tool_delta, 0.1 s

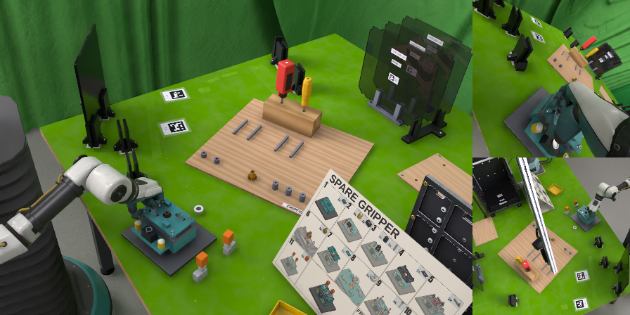R -207 993 922, 10 99 1, 44 -5 89, 7, tips 18 31 107, 18 63 108, 7 43 74, -10 40 66, -21 39 60. Base. Camera 1088, 2 66 75, 100 -3 0

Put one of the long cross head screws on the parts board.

R500500501500500501501t500500500i500500500m500500500r500500500l500500500 B500500500
